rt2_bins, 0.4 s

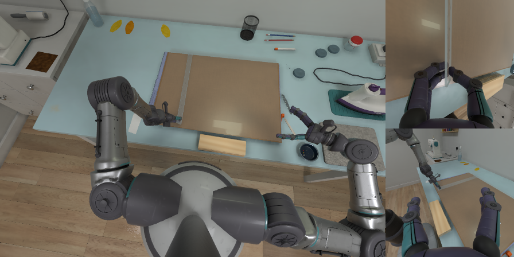R 277 -239 293, 43 87 -23, 90 -43 5, 83, tips 0 -50 96, 8 49 97, -8 49 97. L 358 114 37, 33 -54 -77, -4 -83 56, 0, tips 0 2 94, 8 -7 96, -8 -5 97. Camera 36 8 759, 37 5 -93, 14 -99 0

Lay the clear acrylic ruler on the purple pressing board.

0 128 128 128 128 128 128 0 128 128 128 128 128 128 128 128 128 128 126 126 182 126 130 255 128 129 129 128 128 128 128 128 128
